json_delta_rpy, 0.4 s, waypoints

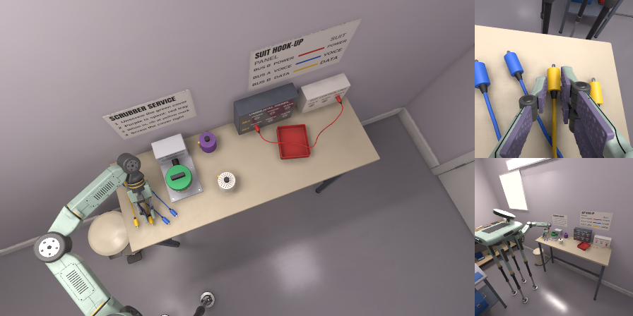R 569 -185 34, -70 16 -70, 8 99 14, 17. Base. Camera 270 -432 1268, 28 -14 -95, -45 -89 0

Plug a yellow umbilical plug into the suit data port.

{"arm": {"position": {"x": 26.3, "y": 9.7, "z": 134.8}, "rotation": {"roll": -2.9, "pitch": 1.4, "yaw": 27.7}, "grip": 0.00}}
